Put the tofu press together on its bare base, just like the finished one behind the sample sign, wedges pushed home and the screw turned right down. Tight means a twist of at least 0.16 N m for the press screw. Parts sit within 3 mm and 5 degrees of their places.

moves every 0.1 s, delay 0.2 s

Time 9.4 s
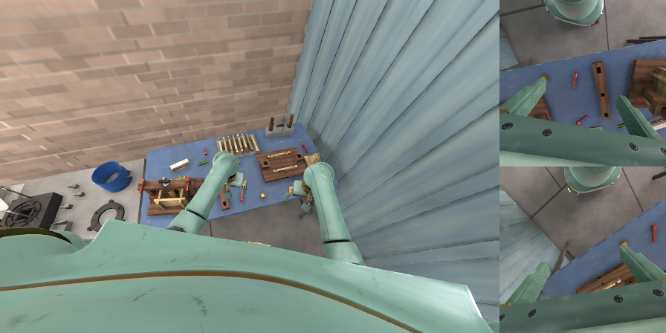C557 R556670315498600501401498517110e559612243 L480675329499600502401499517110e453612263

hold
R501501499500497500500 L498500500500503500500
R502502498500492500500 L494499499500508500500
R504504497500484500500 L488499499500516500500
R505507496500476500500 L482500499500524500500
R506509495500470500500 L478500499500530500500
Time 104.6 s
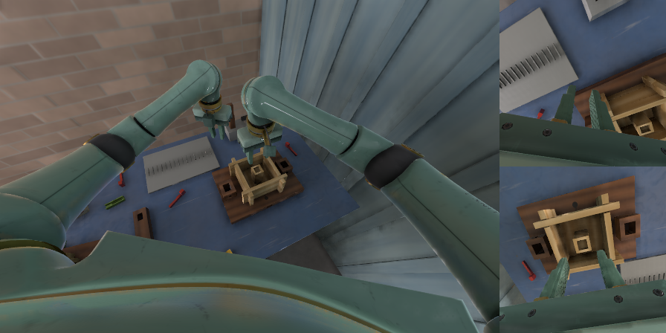C557 R508608326498600500409498458045e570569292 L473616356501600498597499475023e422576306

hold
hold
B502499494
B507498483
B511497471
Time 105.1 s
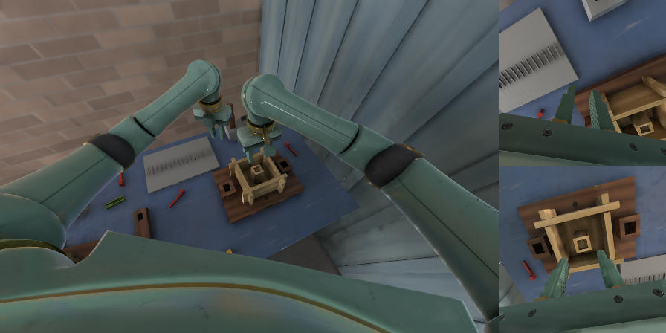C557 R508608326498600499409498458045e570568292 L473616356501600498597499475023e422576306

B514496461
B518494453
R501499499 B520493446
B521493442
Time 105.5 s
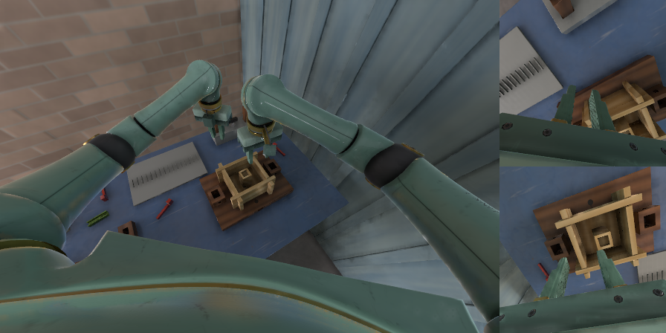C557 R508608326498600499409498458045e568568292 L473616356501600498597499475023e420576304

B522493440
B522493441
B521493444
B519494450
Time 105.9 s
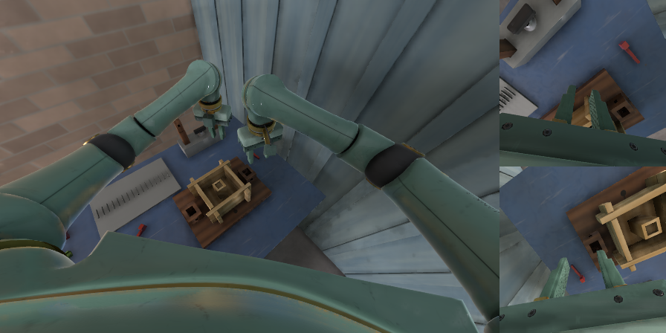C557 R508608326498600499409498458045e568568292 L473616356501600498597499475023e420576303

B516495459
B512496469
B508498480
hold
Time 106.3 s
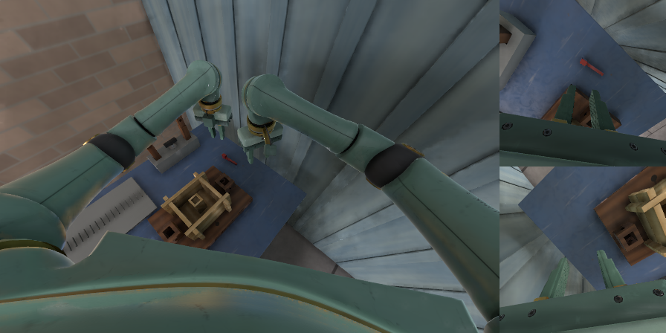C557 R508608326498600499409497458045e568568292 L473617356501600498597499475023e420576304

hold
hold
hold
hold
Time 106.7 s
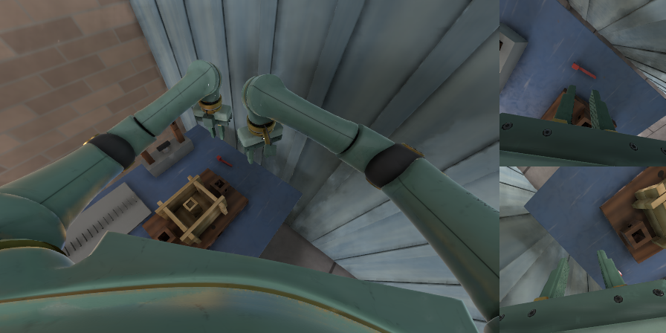C557 R508608326498600499409498458045e570568292 L473616356501600498597499475023e422576306

hold
hold
R510499499 L496498501500494500500
R522500500 L491497503500486500500
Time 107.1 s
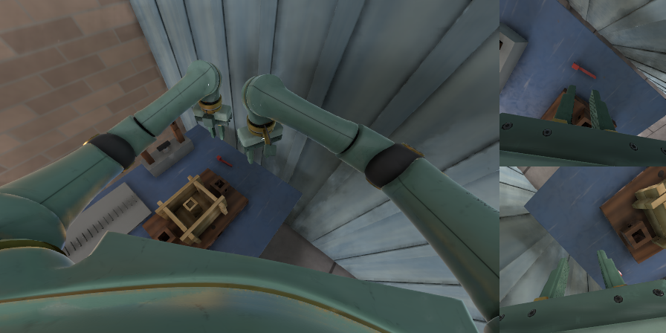C557 R508608326498600499409498458045e570568292 L473616356501600498597499475023e422576306

R533500500 L486495505500476500500
R539500500 L482493507500468500513
R534500500e526503491 L479492508500464500500
R523500500e517504492 L477492509500462500525
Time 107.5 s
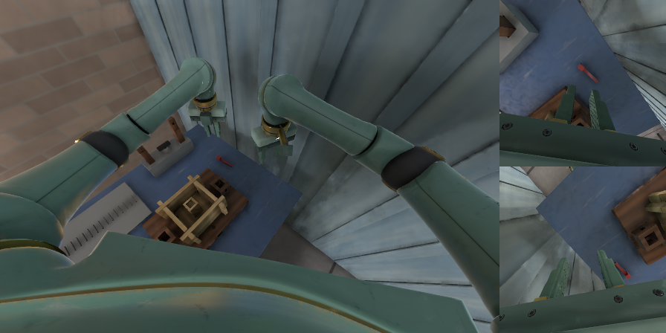C557 R519608326498600500409498458045e578568290 L468615359501600498600499503023e419574306

R512500500 L476492509500461500500
L476492508500462500500
L475493508500462500500
R500499499 L476492509500461500500
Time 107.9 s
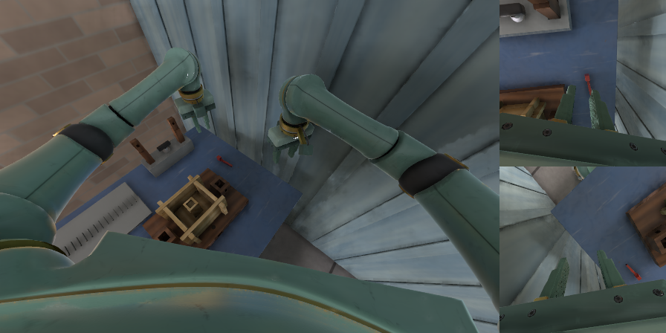C557 R528608327497600499409497458045e586569287 L457612363502600499582499558028e413569307

L477492509500461500500
L477491509500462500500e492492499
L476492508500462501500
L476492508500461501500
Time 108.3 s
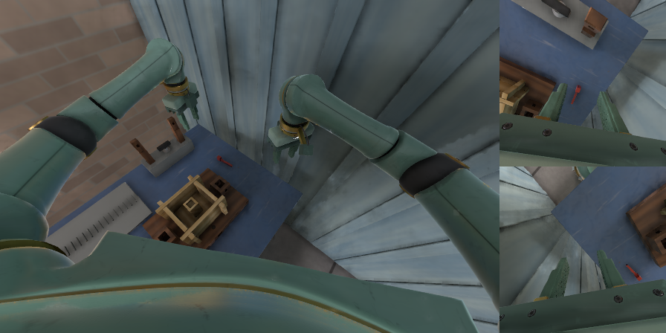C557 R528608327498600499409498458045e586569287 L446608367503600501534499594048e407564306

L476492509500461500500
L476492509500462500500
L478492508500463500500
L478492508500464500500
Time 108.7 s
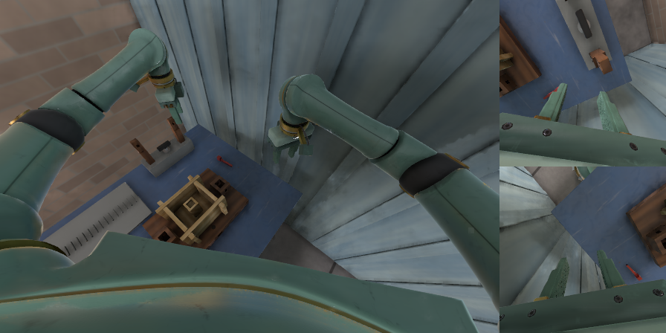C557 R528608327498600499409498458045e586569287 L435605371502600501475499597048e404560306

L481494507500469500500
L486498505501476500500
L491505503501485500500
L495510501500493501500
